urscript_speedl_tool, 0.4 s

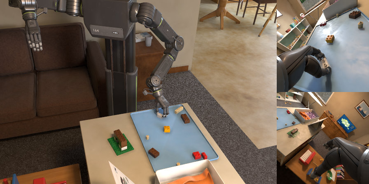R -472 574 1228, 0 100 0, 38 0 -93, 81, tips 13 -10 103, 18 89 104, 3 90 105, -11 90 102, -24 88 86. L 143 1035 1264, -11 98 -14, -76 0 65, 26, tips 13 -21 104, 21 -59 105, 5 -59 105, -8 -34 48, -17 -32 45. Base. Camera 1054, 1 57 82, 100 -1 0

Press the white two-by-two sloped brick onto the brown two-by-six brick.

speedl(in_tool([0.000, 0.000, 0.000, 0.00, 0.00, 0.00]), a=5) # right
rq_move(0) # right
set_thumb([0.000, 0.000, 0.000]) # right
set_index([0.000, 0.000, 0.000]) # right
set_middle([0.000, 0.000, 0.000]) # right
set_ring([0.000, 0.000, 0.000]) # right
set_little([0.000, 0.000, 0.000]) # right
speedl(in_tool([0.021, -0.001, -0.060, -0.04, 0.00, 0.09]), a=5) # left
rq_move(220) # left
set_thumb([0.000, 0.000, 0.000]) # left
set_index([0.000, 0.000, 0.000]) # left
set_middle([0.000, 0.000, 0.000]) # left
set_ring([0.000, 0.000, 0.000]) # left
set_little([0.000, 0.000, 0.000]) # left
set_base([0.000, 0.000, 0.000])
